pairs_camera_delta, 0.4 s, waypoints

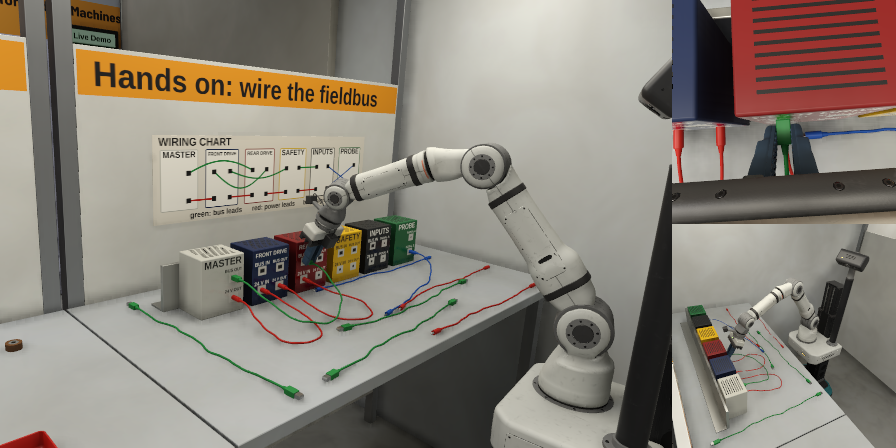R -74 98 1441, -38 78 49, 68 -12 72, 14. Base. Camera 510, 6 -98 -21

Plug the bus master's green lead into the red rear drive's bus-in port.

position x=+0 y=+1 z=+1 rotation rx=+0.9 ry=-0.2 rz=+1.0 grip=+12 | base forward=+0 left=+0 turn_left=+0.0
